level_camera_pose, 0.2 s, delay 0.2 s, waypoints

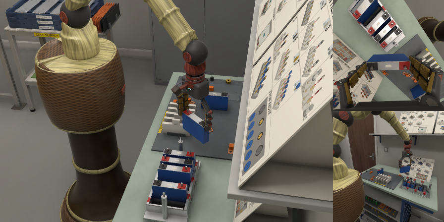R 63 917 1176, 0 100 1, -61 -1 79, 119. Base. Camera 1136, -3 59 80, 100 4 0
R516729544500600501439499579119 B500500500

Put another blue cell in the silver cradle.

R501729517500600500410500543109 B500499500
